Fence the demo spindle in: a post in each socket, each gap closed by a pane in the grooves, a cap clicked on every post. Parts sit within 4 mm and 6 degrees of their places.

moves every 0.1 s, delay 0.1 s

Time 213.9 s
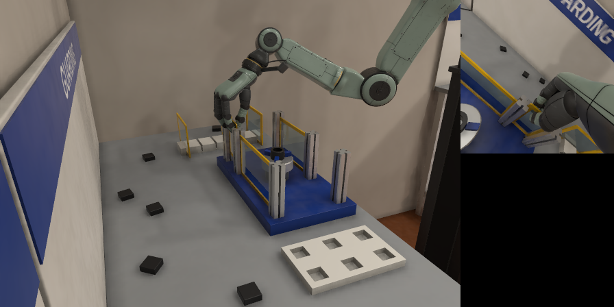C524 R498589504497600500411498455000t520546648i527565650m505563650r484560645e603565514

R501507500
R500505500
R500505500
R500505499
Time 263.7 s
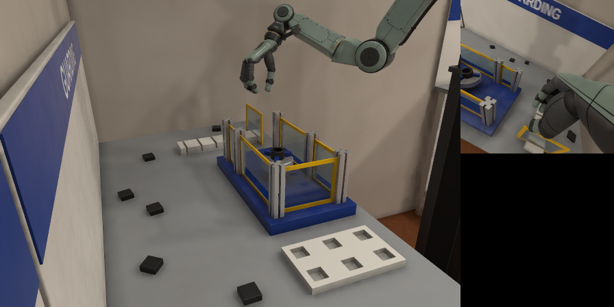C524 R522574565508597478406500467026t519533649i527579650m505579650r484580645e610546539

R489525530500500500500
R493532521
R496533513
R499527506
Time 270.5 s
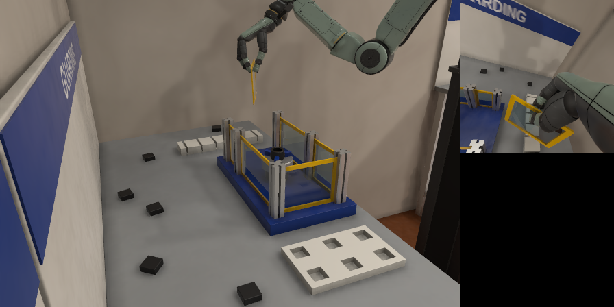C524 R515555557497597476400498506000t520545649i527564650m505562650r484561645e608546534

R499501486500516501500
R499500486500517501500
R500500485501517501500
R499500485501517501500
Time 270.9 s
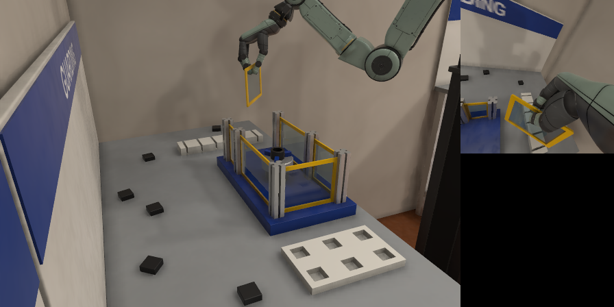C524 R514556551490597478405498531000t520545649i527564650m505562650r484561645e613550527

R499500485500517501500
R499500485500516501500
R499500486500516500500
R500500485500517500500
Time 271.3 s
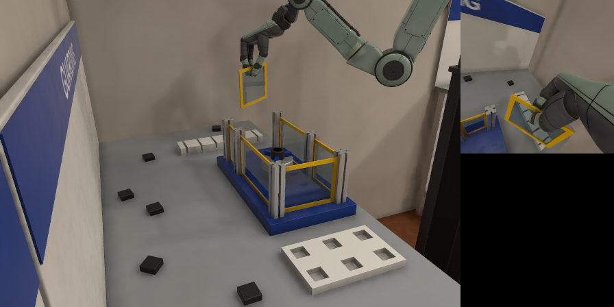C524 R513556544483597482416496555000t520545649i527564650m505562650r484561645e617552520

R500501484500517501500
R499500484501517501500
R499499485501516501500
R498500485500516501500
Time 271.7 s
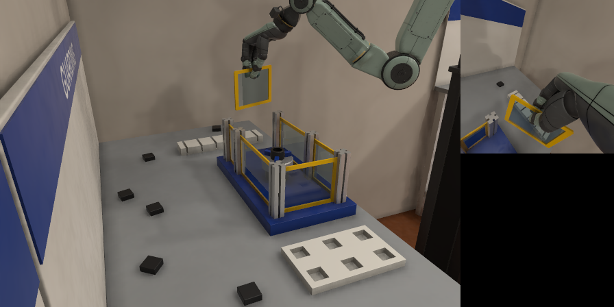C524 R513556538478597487434495575000t520545649i527564650m505562650r484561645e618553514

R499501486500516500500
R498501484500514500500
R497503483500512500500
R498506484
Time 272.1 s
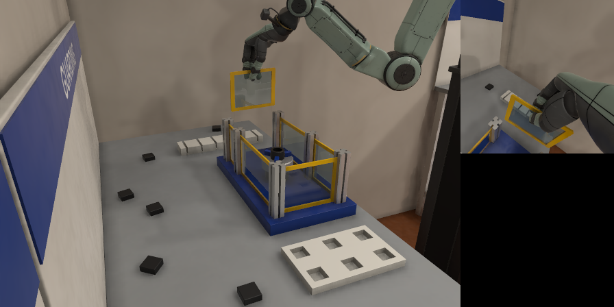C524 R512556531474596494456494590000t520545649i527564650m505562650r484561645e615552509

R498507486
R499504493
R500501498
hold
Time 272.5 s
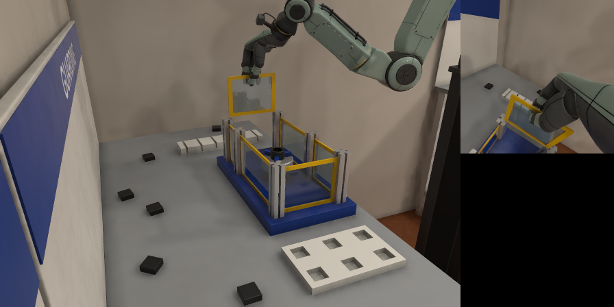C524 R511558526474596495459494591000t520545649i527564650m505562650r484561645e615552508

hold
R501500500
R502501501501500499500
R502502501t500512496
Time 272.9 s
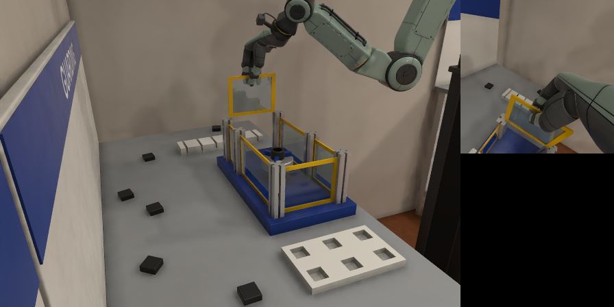C524 R511559526474596495459494591000t520545649i527564650m505562650r484561645e615552508

hold
R501500500501500499500
hold
R500500500
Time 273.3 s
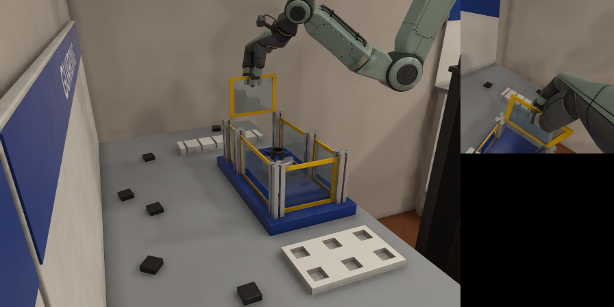C524 R512559526476597496459493591000t520545649i527564650m505562650r484561645e615552507

hold
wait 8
R500500500
R500501500
R500502500
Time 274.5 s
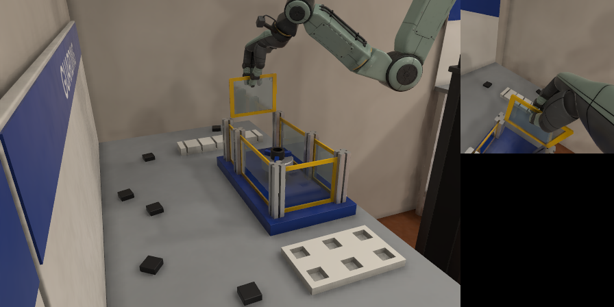C524 R512559526476597496459493591000t520545649i527564650m505562650r484561645e615552507

R500502500
R500501500
R501501500
R501502500
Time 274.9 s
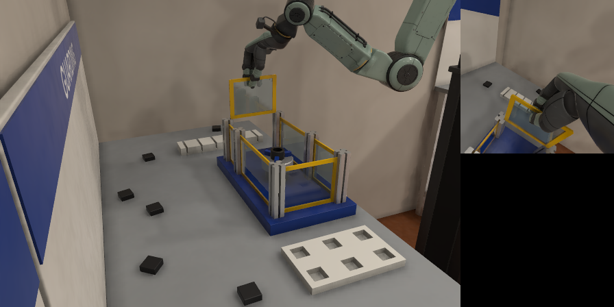C524 R512560526476597496459493591000t520545649i527564650m505562650r484561645e616552508

R501502500
R500501500
hold
R500500500
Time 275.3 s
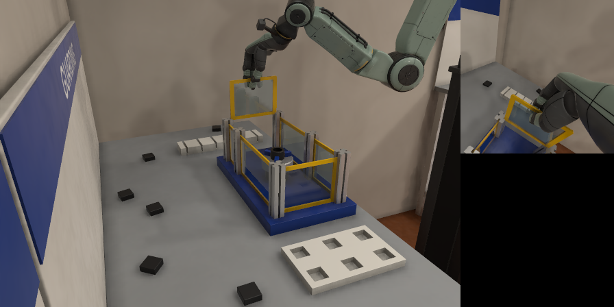C524 R512561526476597496459493591000t520545649i527564650m505562650r484561645e616553508

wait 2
R500502500
R500504500
R501508500500500501500
R501511500
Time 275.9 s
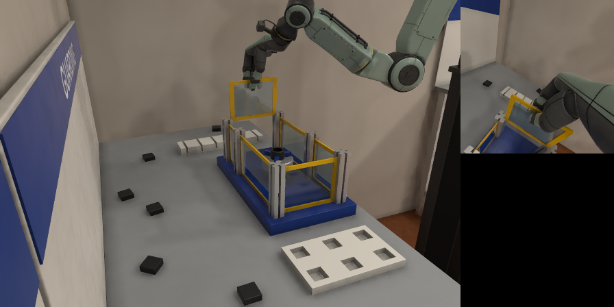C524 R512563526475597496459493591000t520545649i527564650m505562650r484561645e618553508

R500513500
R500514499501500500500
R500514499t499512496
R500514500
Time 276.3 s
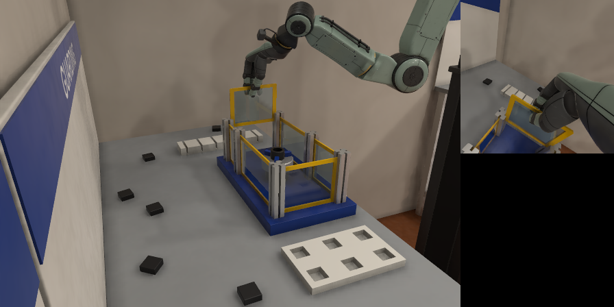C524 R512569526475597497459492591000t520545649i527564650m505562650r484561645e621554508

R500514500
R500514500
R500513500
R500513500
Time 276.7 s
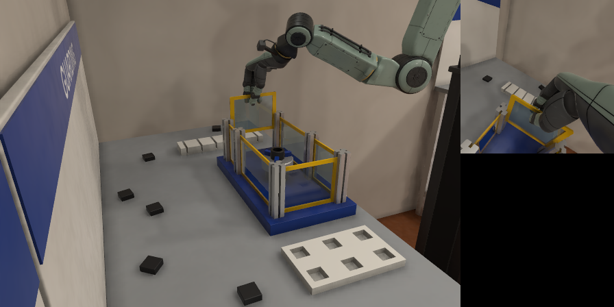C524 R512575526475597497459492591000t519545648i527564650m505562650r484561645e623554508

R500514501
R500514501
R500513500
R500513500
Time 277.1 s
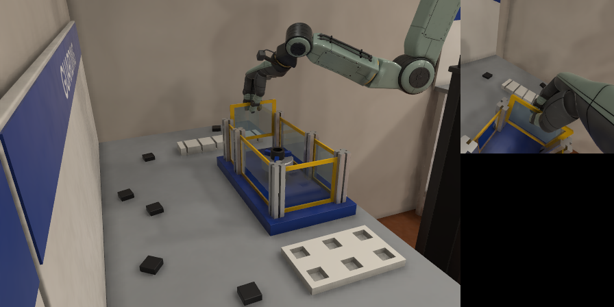C524 R512581526475597497459492591000t519545648i527564650m505562650r484561645e624555508

R500513500
R501514499
R500513499
R500511499
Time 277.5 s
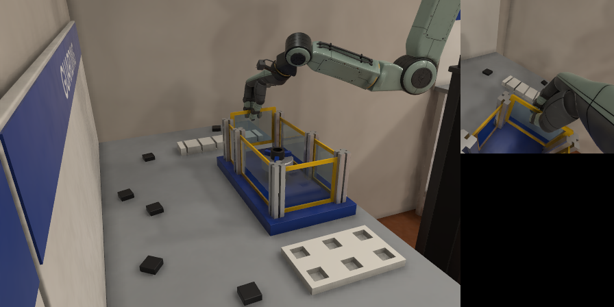C524 R512588526475597497459492591000t519545648i527564650m505562650r484561645e626555508

R501508500
R501506500
R501505500
R500505500
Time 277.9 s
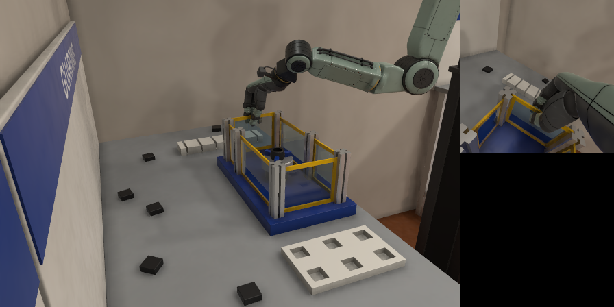C524 R512591526475597497459492591000t519545648i527564650m505562650r484561645e627555508

R500504500
R500504500
R500504500
R500503500
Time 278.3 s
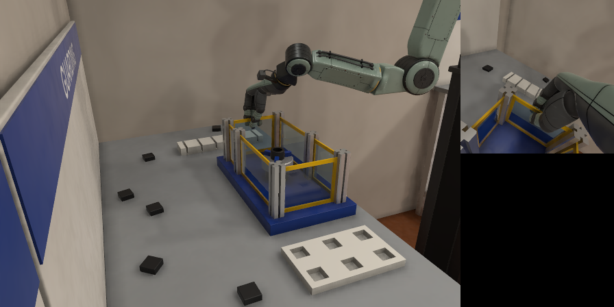C524 R512594526475597497459492591000t519545648i527564650m505562650r484561645e628555508

R500503500
R500503500
R501502500
hold
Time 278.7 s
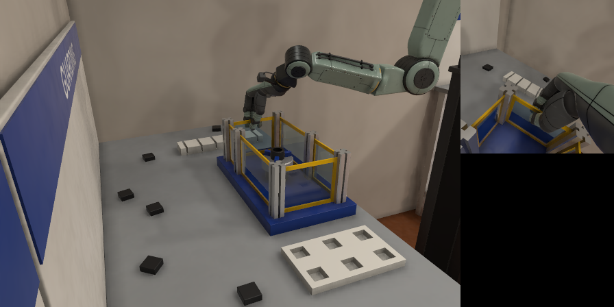C524 R512594526475597497459492591000t519545648i527564650m505562650r484561645e628555508

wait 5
R500500500
hold
hold
hold
R500500500
hold
hold
hold
Rt499509497i500496498m500498499
Rt500502500i500499500m500499500r500499500
Rt500499500i500501500m500501500r500501500
hold
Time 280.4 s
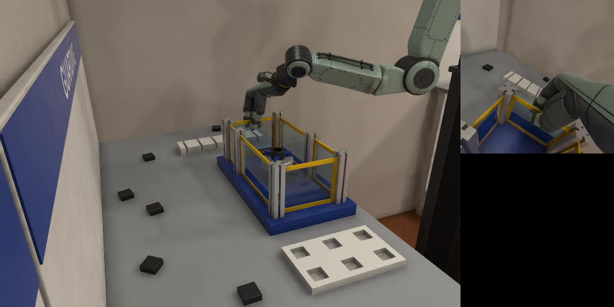C524 R512594526475597497459492591002t519544649i527565650m505563651r484561645e628555508

Rt500499500i500501500m500501500r500502500
Ri500501500m500501500
Rt500497500i500503500m500504500r500504500
Rt500493500i500508500m500509500r500509500
Rt500490500i500510500m500512500r500508499
Rt500491500i500510500m500512500r500512500
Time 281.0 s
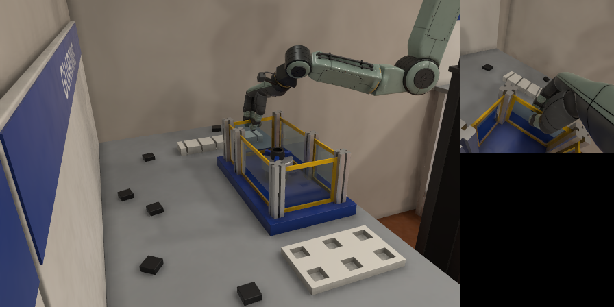C524 R512594526475597497459492591012t519539649i527571650m505570650r484568645e628555508

Rt500495500r500510500
Rt500499500
hold
Rt500501500
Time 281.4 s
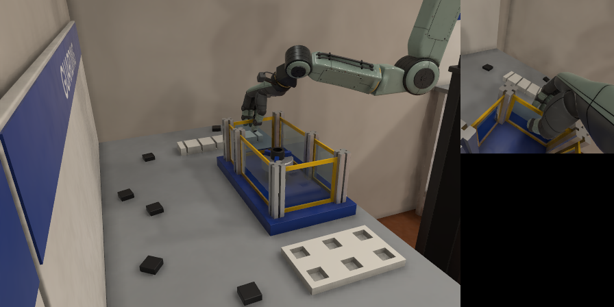C524 R512594526475597497459492591027t519532649i527578650m505579650r484578645e628555508

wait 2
R500497500
R500494500
R500487500
R500481500
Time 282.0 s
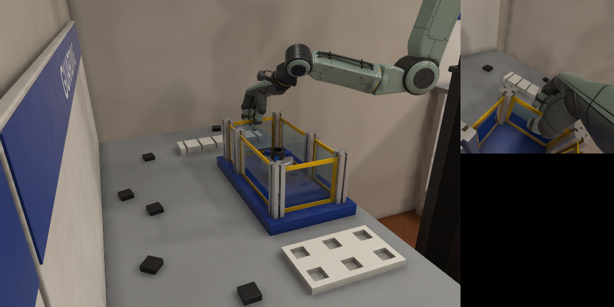C524 R512592526475597497459492591027t519533649i527579650m505579650r484579645e627555508

R499478500
R499480500
R500484500
R500489500
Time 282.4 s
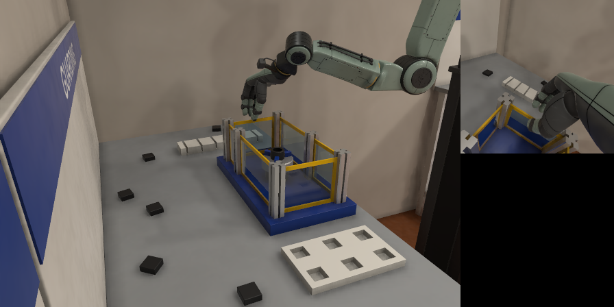C524 R512583526475597497459492591027t519533649i527579650m505579650r484579645e625555508

R500495500
R500498500
hold
hold
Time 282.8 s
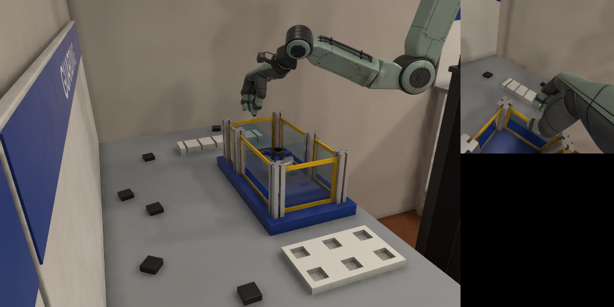C524 R512581526475597497459492591027t519533649i527579650m505579650r484579645e625555508

R499495504t500499500i500501500r500501500
R496490509500499500500t500496500i500505500m501504500r500505500
R493487518500497499500t500492500i500508500m501507500r500508500
R490487526501494499500t500490500i500510500m500510500r500510500
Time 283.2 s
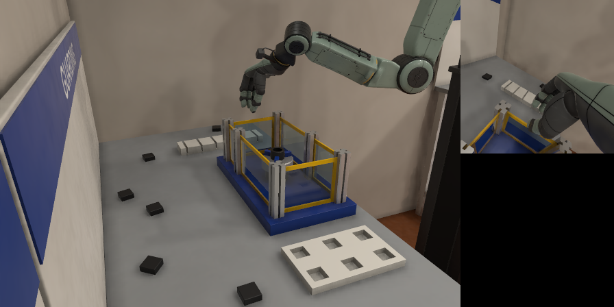C524 R510578530476597497457492590034t519530649i527583650m505583650r484584645e622554509

R487489531502490499500t500490500i500509500m500509500r500509500
R485493534502486498500t500494500
R485495536503485498500
R485495537503485498500
